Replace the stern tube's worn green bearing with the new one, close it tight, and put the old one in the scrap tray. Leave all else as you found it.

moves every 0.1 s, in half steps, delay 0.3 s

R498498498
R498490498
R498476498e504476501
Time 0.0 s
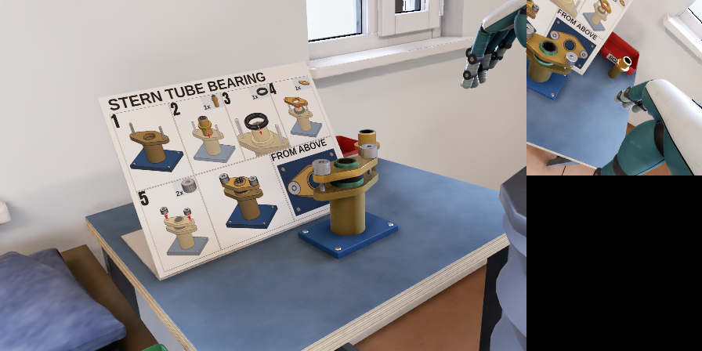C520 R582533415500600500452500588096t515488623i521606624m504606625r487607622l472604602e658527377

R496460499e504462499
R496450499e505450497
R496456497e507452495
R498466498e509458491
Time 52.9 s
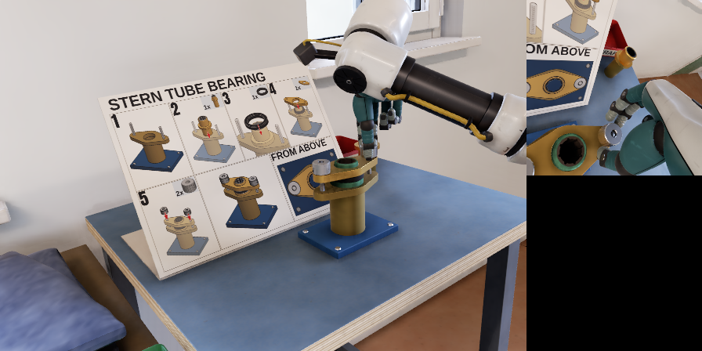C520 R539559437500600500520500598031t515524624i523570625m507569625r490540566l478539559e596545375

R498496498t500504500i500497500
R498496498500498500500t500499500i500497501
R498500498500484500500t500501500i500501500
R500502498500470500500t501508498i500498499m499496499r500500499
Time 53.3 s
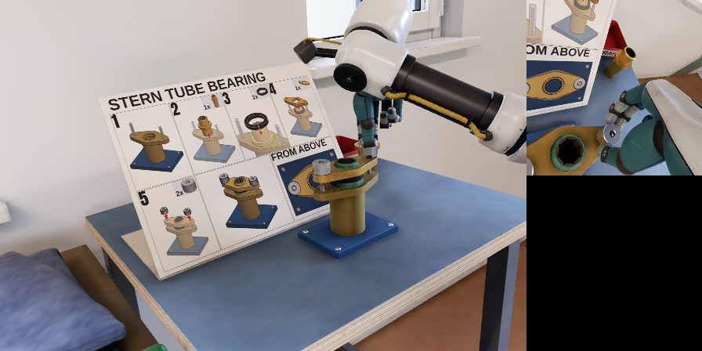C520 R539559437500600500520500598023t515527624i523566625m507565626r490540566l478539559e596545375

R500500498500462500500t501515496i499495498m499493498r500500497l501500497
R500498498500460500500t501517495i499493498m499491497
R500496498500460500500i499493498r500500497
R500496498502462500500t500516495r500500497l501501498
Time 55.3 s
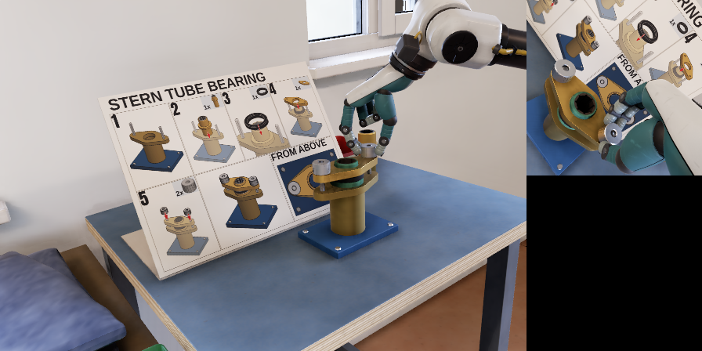C520 R539559437501600500413500549020t515530624i523564625m507565625r490542556l478542551e637527408

R496496499500460500500
R496496499500460500500
R496496501500460500500
R496496501500462500500
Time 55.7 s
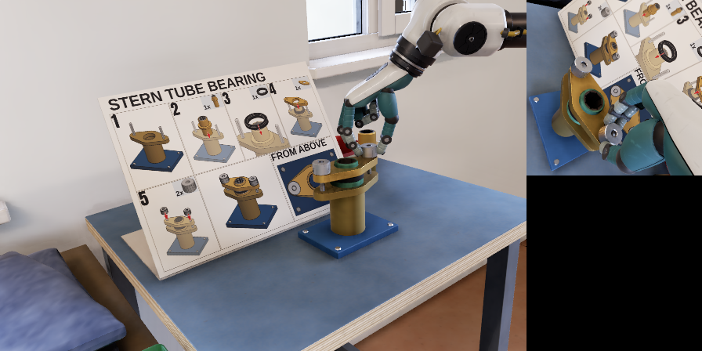C520 R539559437500600500404500527020t514530624i523564625m507565625r490542556l478542551e642514421

R496496499500462500500
R496496499500462502500
R496496499500460502500
R496496499500460500500t501516495i499495499r500501500
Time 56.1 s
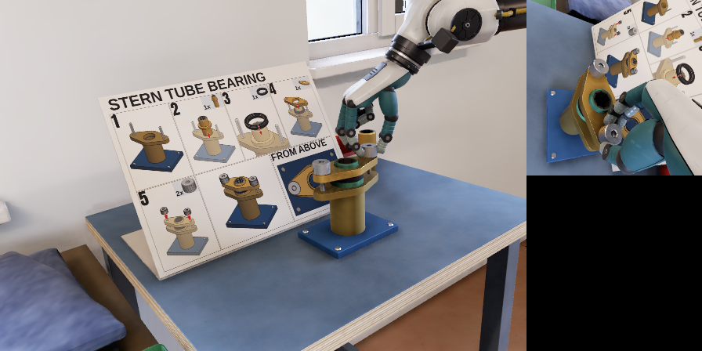C520 R539559437500600500400500498020t514530624i523564625m507565625r490542556l478542551e642503429

R496496499500460500500
R494496499500460500500
R496496499500460500500
R496496497500460500500
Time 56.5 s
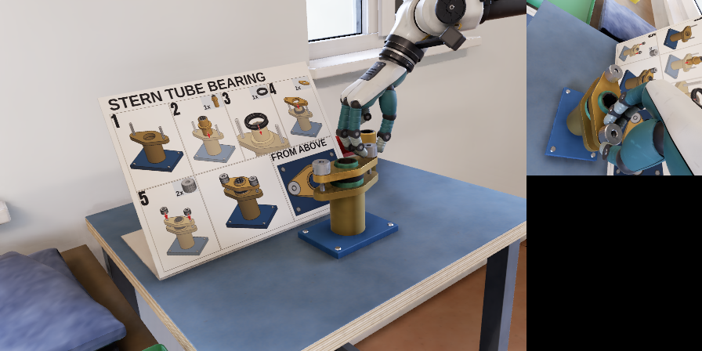C520 R539559437500600500405500467020t514530624i523564625m507565625r490542556l478542551e639499432

R496496497500460500500
R496496497500460500500
R496496499500462500500
R496496499500462498500
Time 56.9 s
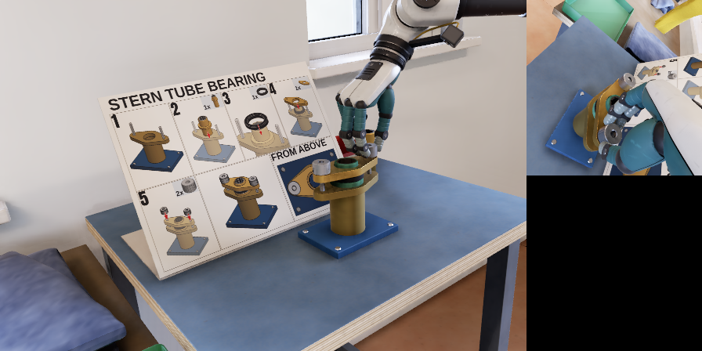C520 R539559437500600500417500445020t515529624i523564625m507565625r490543556l478542551e634505432

R494496497500460498500
R494496497500460500500
R496496497500460500500
R496496497500460498500
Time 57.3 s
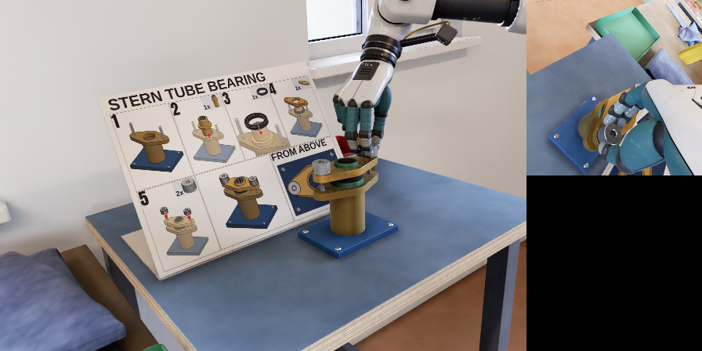C520 R539559437499600500435500424020t515529624i523564625m507565625r490543556l478542551e626512429

R494496497500460498500
R494496497500462500500t498517495
R496496497500476500500
hold
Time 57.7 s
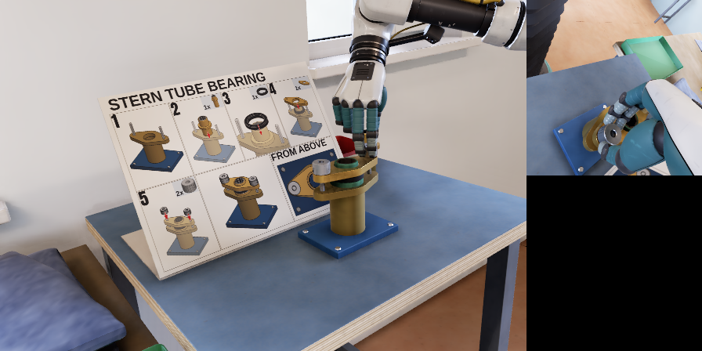C520 R539559437499600500459500409020t516529624i523564625m507564625r490543556l478542551e616518426

hold
Rt498513497i500496499m499494498
Rt499504499i500499499m500498499
Rt500499500i500501500m500501500
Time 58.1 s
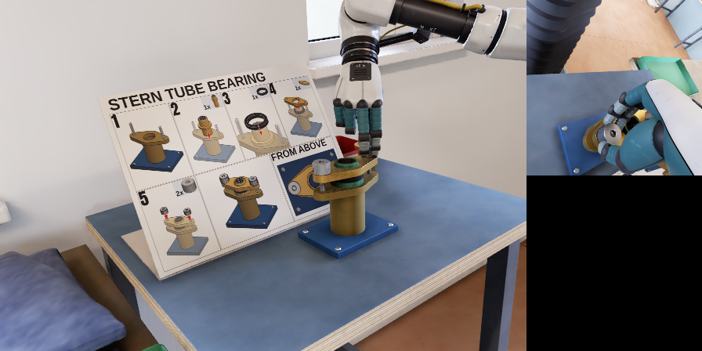C520 R539559437500600500480500402020t516529624i523564625m507564625r490543556l478542551e609520425

Rt500497500i499503500m500503500
R496496497t500495500i500505500m500505500
Rt499491499i500509500m500508500r500499502l500498504
Rr500498506l500499503
Rt499496500r500499504l501498506
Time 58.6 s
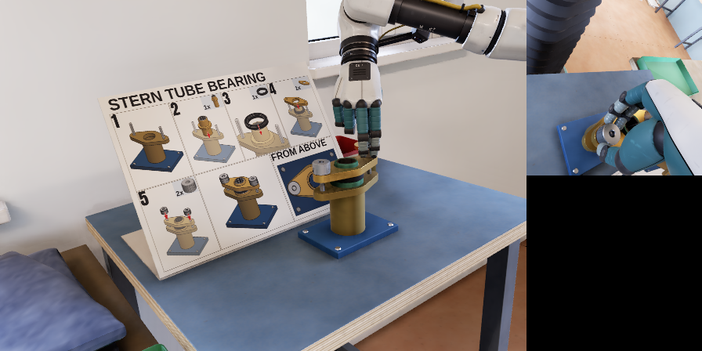C520 R539559437500600500480500402025t516526625i523566625m507567625r490543556l478542551e609520424

Ri500501500l501499504
Rm500501500r500500502l501499504
Rt500501500l500500502
Rr500500502l500500502
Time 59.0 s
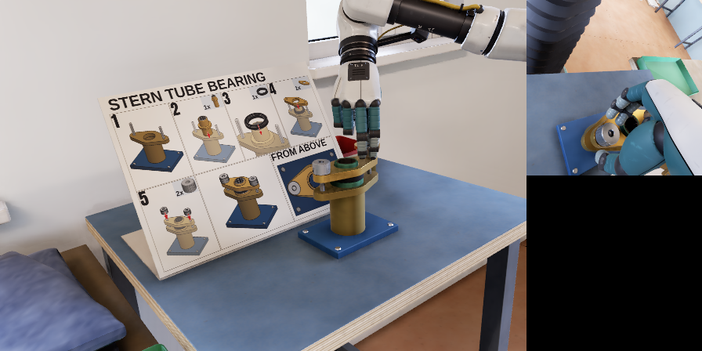C520 R539559437500600500480500402041t515518624i524574625m507574625r490541561l479539556e609520424

Rr500500502
R500496498500502500500r500500502
R500496498500522500500
R501498496500544500500r500499501
R503498496500556500500r500499501
R503496496500558500500
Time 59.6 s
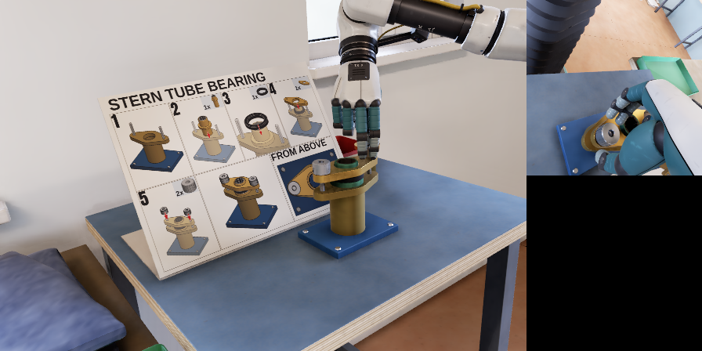C520 R539559437500600500479500402040t515519624i524574625m507574625r490541564l479539560e609520424

R500496498500560500500
R498498498500558500500
R498498498500558502500
R500498498502558502500
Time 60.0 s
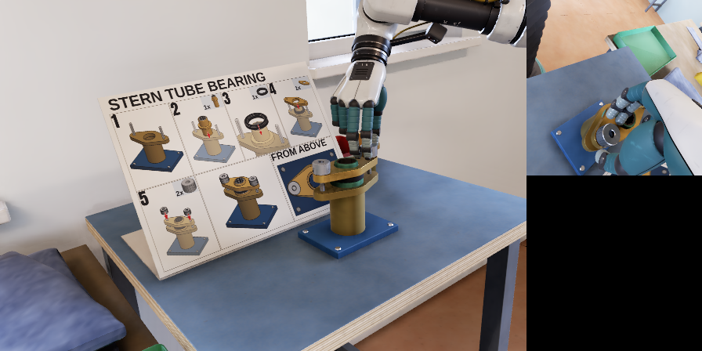C520 R539559437501600500446500416040t515519624i524574625m507575625r490540566l479539560e622515428

R500498498502558500500
R500498498500558500500
R498498498500556502500
R498498498500558500500
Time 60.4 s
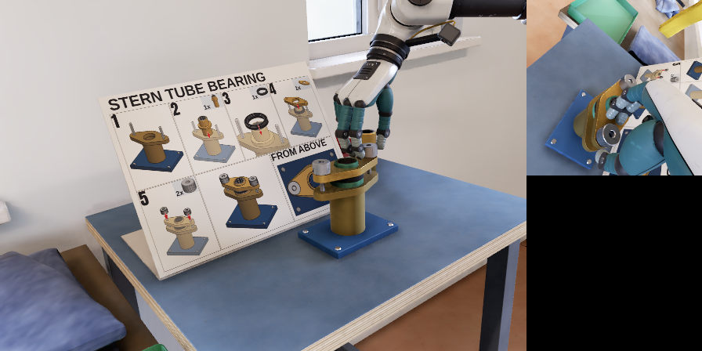C520 R539559437500600500416500445040t515519624i524574625m507575625r490540566l479539560e634504432

R496498497500558500500
R497498495500558500500
R499498496500558500500
R498498498500558500500
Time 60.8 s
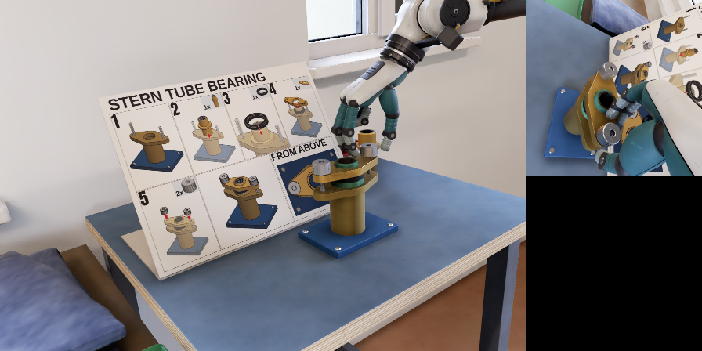C520 R539559437500600500401500484040t515519624i524574625m507575625r490540566l479539560e641499432

R498498500502558500500
R498498498502558500500
R498498498500558498500
R498500500500558498500
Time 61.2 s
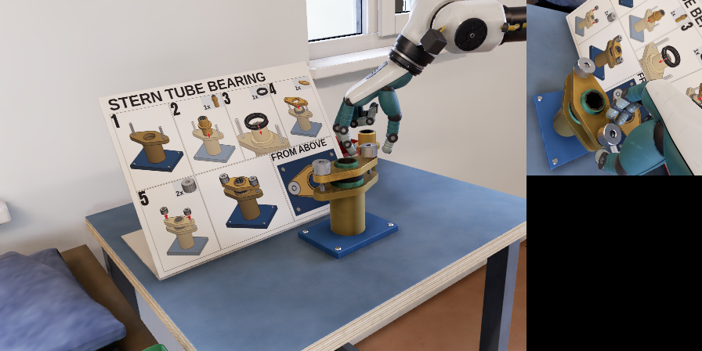C520 R539559437500600499402500520040t515519624i524574625m507575625r490540566l479539560e642513421

R496500499500558498500
R498500500500556498500
R498498498500556498500
R498498498500558498500
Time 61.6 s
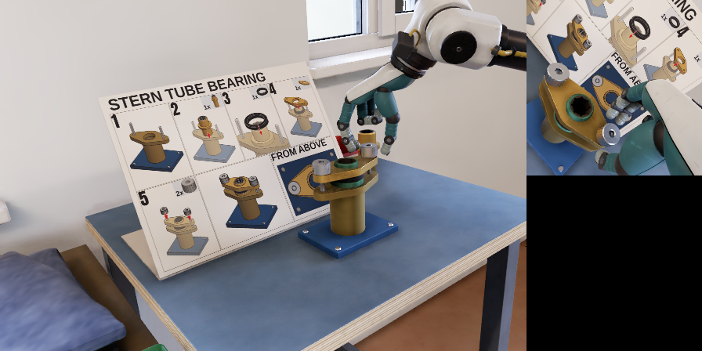C520 R539559437499600499422500563040t515519624i524574625m507575625r490540566l479539560e633532403

R499500496500558498500
R499500496501558496500
R496500497500558498500
R496498499500558498500
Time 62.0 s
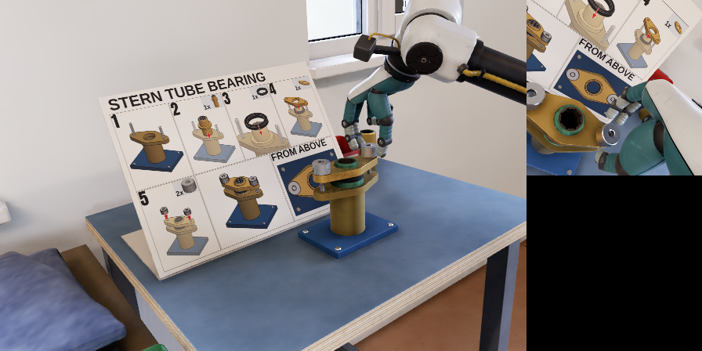C520 R539559437499600499454500589040t515519624i524574625m507575625r490540566l479539560e618543386

R498498500500558498500
R498498498500552498500
R498498498500534498500
hold
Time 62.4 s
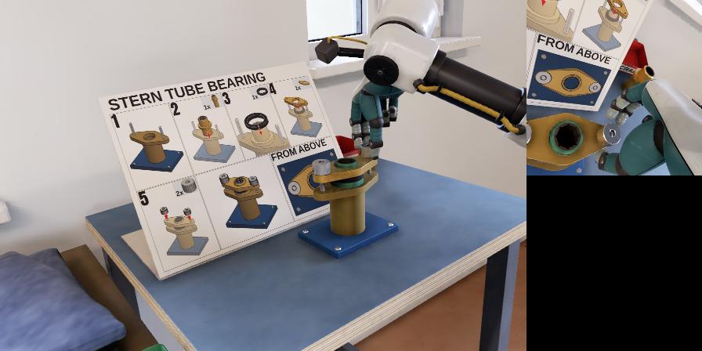C520 R539559437499600500490500599040t515519624i524574625m507575625r490540566l479539560e604545377

hold
hold
hold
R498500498t500505500i500496500m500496500
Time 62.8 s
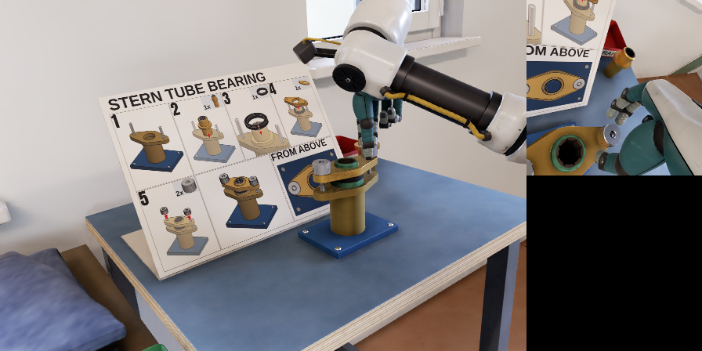C520 R539559437500600500520500598040t515519624i524574625m507575625r490540566l479539560e596544375

hold
R499498496t500504500i500496500m500496500
R501496496t500504500i500496500m500496500
Rt500504500i500496500m500496500
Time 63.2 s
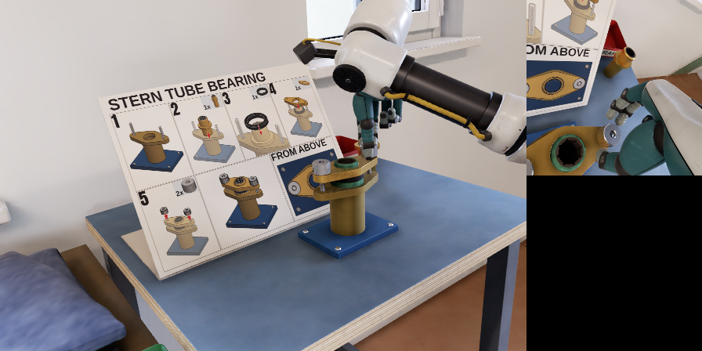C520 R539559437500600500520500598036t515522624i524572625m507572625r490540566l479539560e596544375

R500496498t499504500i500496500m500496500
Rt499504500i500496500m500496500
Rt500504500i500496500m500496500
R500496498500498500500t500501500i500501500m499500500
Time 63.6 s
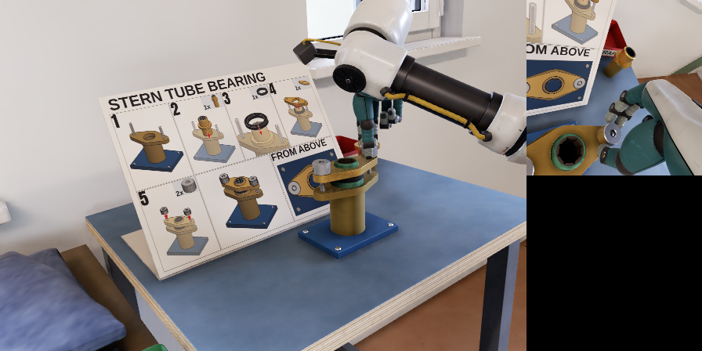C520 R539559437500600500520500598026t516527624i524567625m507567625r490540566l479539560e596545375

R499498496500484500500t501507498i500498499m499498499l500500499
R499502496500470500500t501513496i499495498m500494497r500500497l501500497
R500500498500462500500t501517495i499492498m500492497
R500498500500460502500t501515495m500492497r500500497l501500497
R500498500500460502500i499492498r500500497l501500497
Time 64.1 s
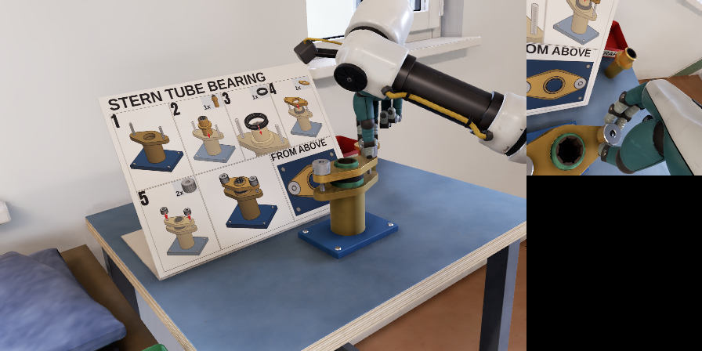C520 R539559437500600500519500598023t515528625i524566625m506566625r490540566l479539560e597545375

R500498498500460500500t500515495r500500497
R498498498500460500500r500500497l500500498
R498498498500460500500
R498498500500462500500r500501497l500501498
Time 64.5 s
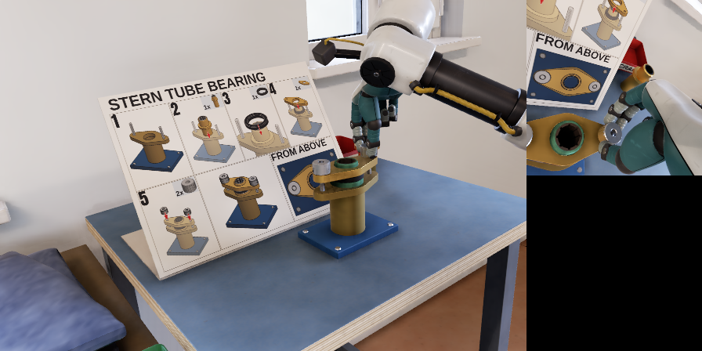C520 R539559437500600500488500599019t516530624i524564625m506565625r490540562l479539556e605545377

R498498500500462500500
R498498500500460500500
R498498500500460500500r499501499l500501499
R498498500500460502500
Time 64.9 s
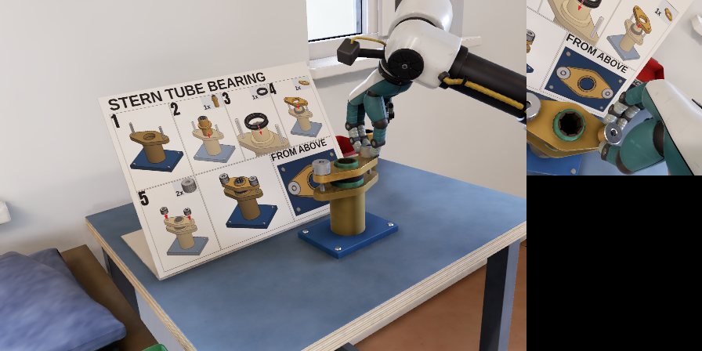C520 R539559437500600500460500592019t516530624i524564625m506564625r491540559l479539553e614544383

R498498498500462502500
R498498498500462500500t499516495i499494498r500501499l500501499
R498498498500460500500
R498498498500460500500
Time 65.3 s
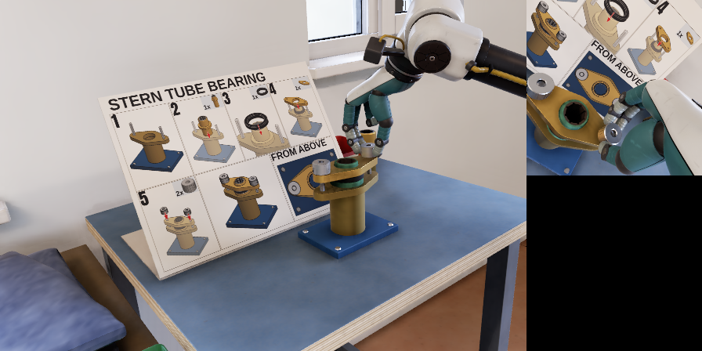C520 R539559437500600500436500577019t516529624i524564625m506564624r490541557l479541552e625539393

R498498500500462500500
R498498500500462500500
R498498500500460500500
R498498500500460500500
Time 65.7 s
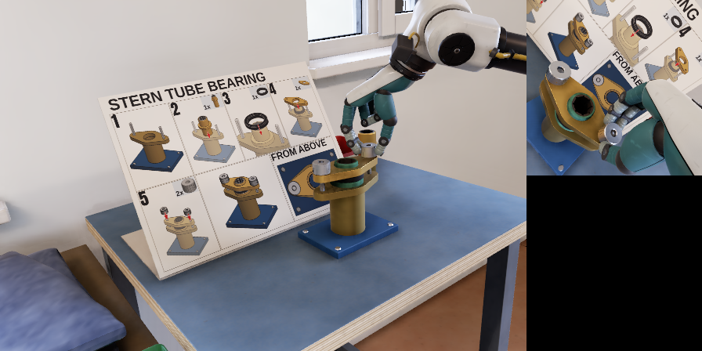C520 R539559437500600500419500558019t515530624i524564625m506564625r490542556l478542551e635530405

R498498500498462500500
R496496499498462500500
R496498499500462502500
R496498499500460502500
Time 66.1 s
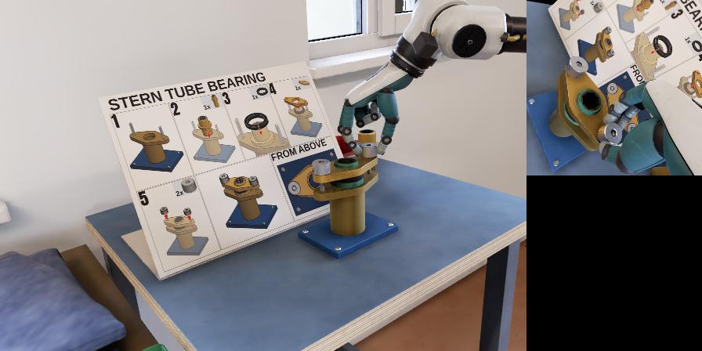C520 R539559437500600500406500533019t515530624i524564625m506565625r490542556l478542551e642517418

R498496500500460500500
R496496499500460500500
R496496497500462500500
R496496497500462500500
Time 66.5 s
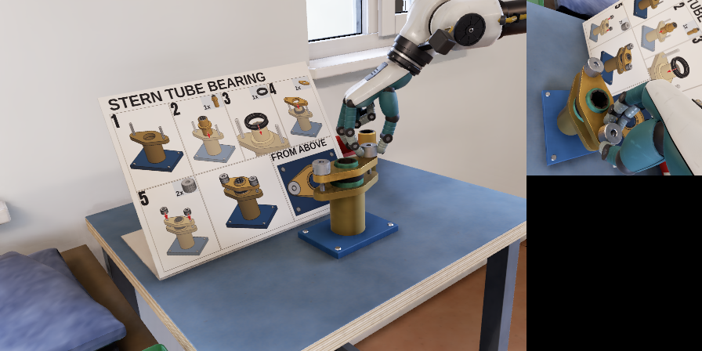C520 R539559437500600500400500502019t515530624i524564625m506565625r490542556l478542551e643504428

R496496497500460500500
R496496497500460500500
R496496497500460500500
R496496497500460500500
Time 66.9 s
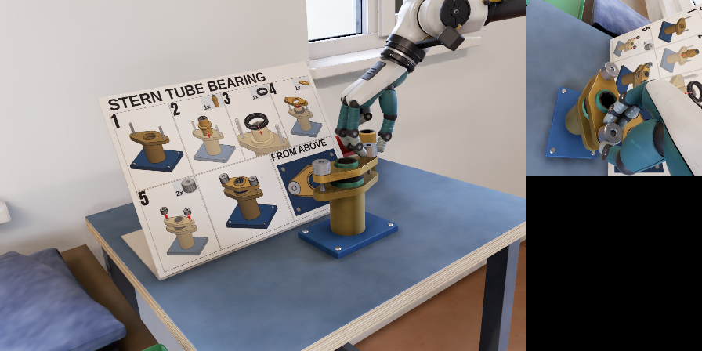C520 R539559437500600500403500474019t515530624i524564625m506565625r490542556l478542551e640499432

R496496497500460500500
R496496497500462500500
R496498497500462500500
R496498497500460500500
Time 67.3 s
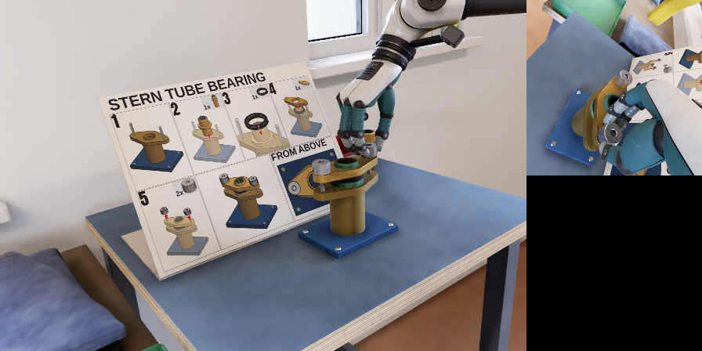C520 R539559437500600500415500448019t515530624i524564625m506564625r490542556l478542551e635503432

R496496497500460498500
R496496497500460498500
R497498495500460500500
R497496495500462500500
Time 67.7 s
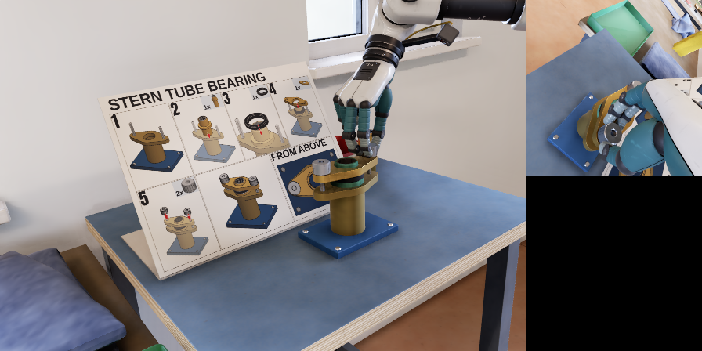C520 R539559437499600500433500426019t515530624i524564625m506564625r490542556l478542551e628510430

R497496495500462498500
R497496495500460498500
R497496495500462498500
R497496495500476500500
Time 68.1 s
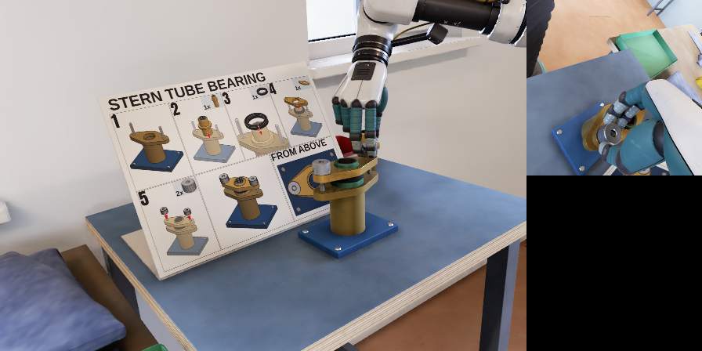C520 R539559437499600500456500410019t515529624i524564625m506564624r490542556l478542551e619516427

hold
Rt498516495r500501500
R497496493500500498500
hold
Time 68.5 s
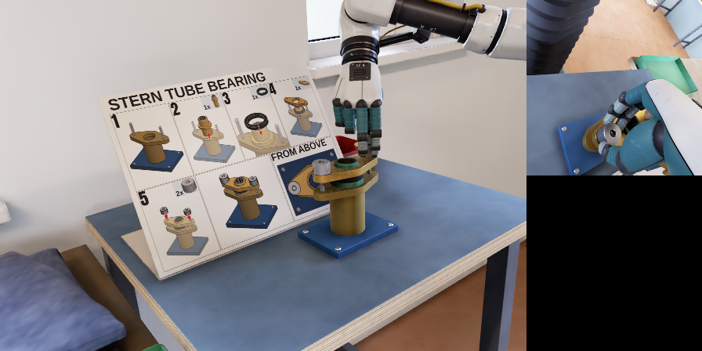C520 R539559437500600500479500402019t516529624i524564625m506564624r490542556l478542551e609520425

hold
Rt498512497i499495499m500496499
Rt499504499i500498500m500499500
Rt500499500i500501500m500501500
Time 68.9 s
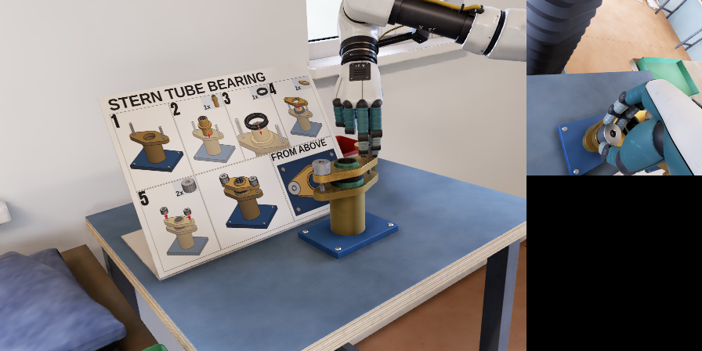C520 R539559437500600500480500402020t515529624i524564625m506564624r490543556l478542551e609520424

Rt500497500i500504500m500503500
Rt500496500i500506500m500506500
R500498498t499493499i500508500m500508500r500498503l500498504
Rt499493499i500506500m500507500r500498507l500499503
Rt500496500i500504500r500500505l501498506
Rt500500501r500500502
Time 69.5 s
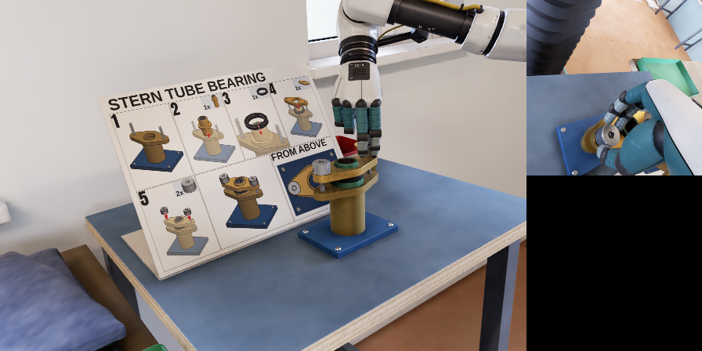C520 R539559437500600499480499402028t516524624i524567625m506567625r490543556l478542551e609521424

Rr500500502l500500503
Rl500500502
Rr500500502l500500502
Rr500500502
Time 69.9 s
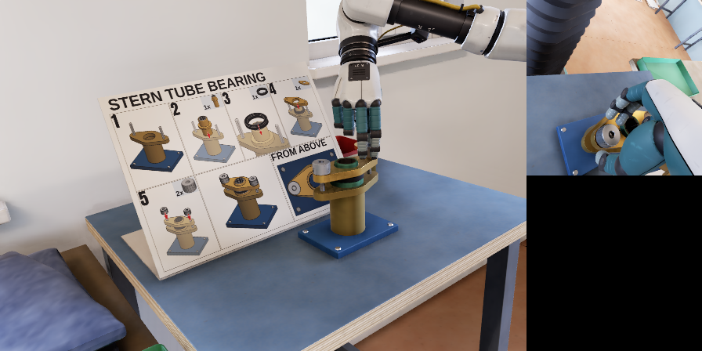C520 R539559437500600500480500402040t515518624i524573625m506574625r490541562l479539557e609520424

R500496498500504500500
R500496498500524500500r500499501
R500498500502544500500r500499501
R502498498502556500500
R500496498500558502500
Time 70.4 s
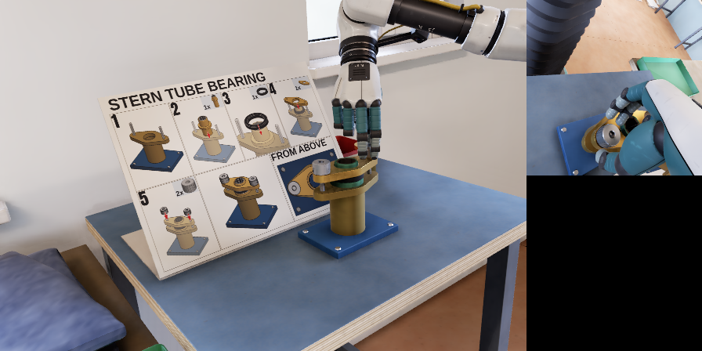C520 R539559437500600500479500402039t515519625i524574625m506574625r490541565l479539559e609520424

R500496498500558502500
R498498498500558500500
R498498498500558500500
R498498498500558500500
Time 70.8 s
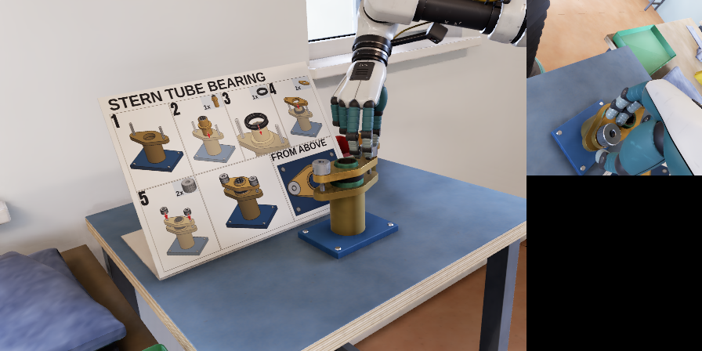C520 R539559437501600500450501413039t515519625i524574625m506574625r490540566l479539559e622514428

R500498498500558500500
R499498496500558502500
R499498496502556502500
R499498496500556500500
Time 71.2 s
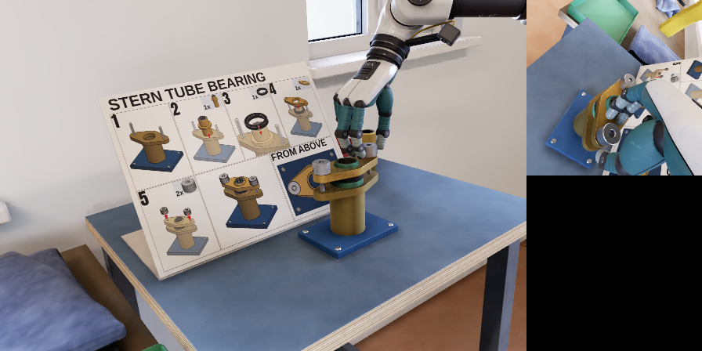C520 R539559437501600500416501446039t515519625i524574625m506574625r490540566l479539559e634505432

R496496497500558500500
R496498497500560500500
R498498498500558500500
R498498498500558500500
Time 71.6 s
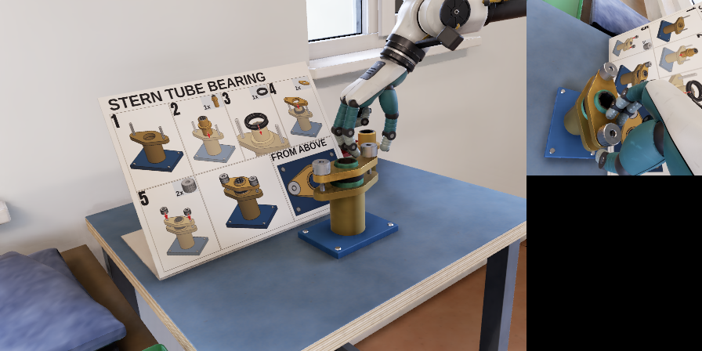C520 R539559437500600500401500483039t515519625i524574625m506574625r490540566l479539559e641500431

R498498498502558500500
R498500498502558498500
R498500498500558498500
R496500497500558498500
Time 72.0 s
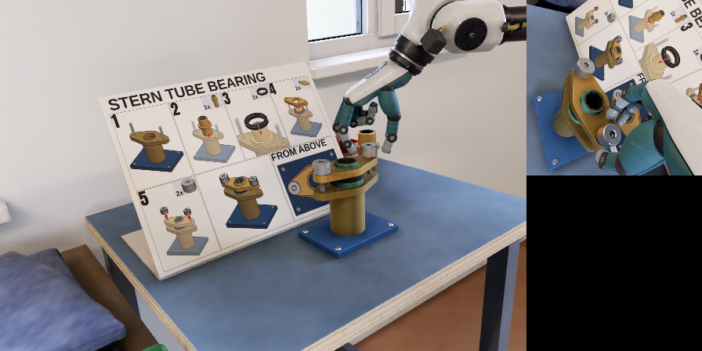C520 R539559437500600499402500520039t515519625i524574625m506574625r490540566l479539559e642513421

R498500500500558498500
R498500498500558498500
R498498498500558498500
R496498497500558498500
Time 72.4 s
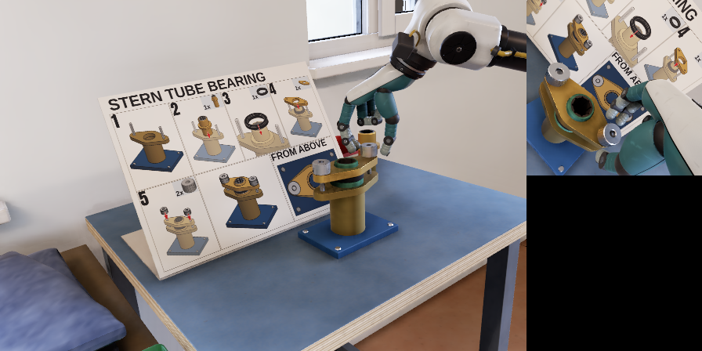C520 R539559437499600500422500563039t515519625i524574625m506574625r490540566l479539559e633533402

R496500497500556498500
R499500496500556498500
R498498498500558498500
R498498498500558498500
